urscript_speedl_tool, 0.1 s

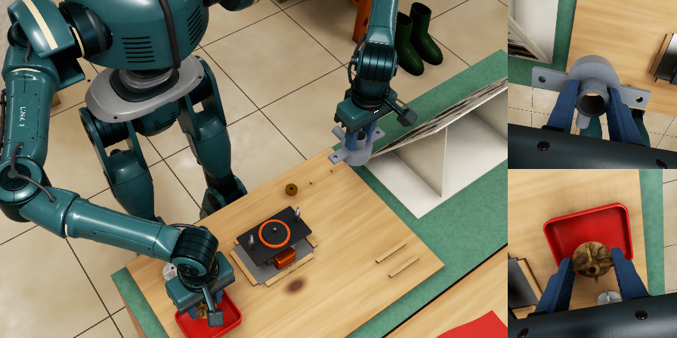R -88 1010 419, 0 100 0, -83 0 -56, 42. L 212 904 724, 0 100 0, -83 0 -56, 31. Base. Camera 1103, 0 81 58, 100 0 0

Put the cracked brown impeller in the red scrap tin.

speedl(in_tool([-0.004, 0.003, 0.010, 0.00, 0.00, 0.00]), a=5) # right
rq_move(177) # right
speedl(in_tool([0.000, 0.000, 0.000, 0.00, 0.00, 0.00]), a=5) # left
rq_move(204) # left
set_base([0.000, 0.000, 0.00])
